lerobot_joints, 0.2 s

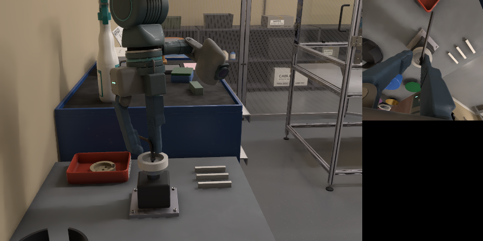R joints 29 38 96 3 53 -162, 520 -256 120, -8 9 -99, -75 -66 0, 22. Torso joints 228. Camera 354 342 392, 17 -92 -34, -98 -18 0
{"j1.pos": 28.7, "j2.pos": 37.9, "j3.pos": 96.0, "j4.pos": 3.1, "j5.pos": 52.7, "j6.pos": -161.8, "grip.pos": 25, "t1.pos": 228.0}

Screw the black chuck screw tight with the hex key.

{"j1.pos": 28.7, "j2.pos": 37.9, "j3.pos": 96.0, "j4.pos": 3.1, "j5.pos": 52.7, "j6.pos": -161.8, "grip.pos": 0, "t1.pos": 228.0}
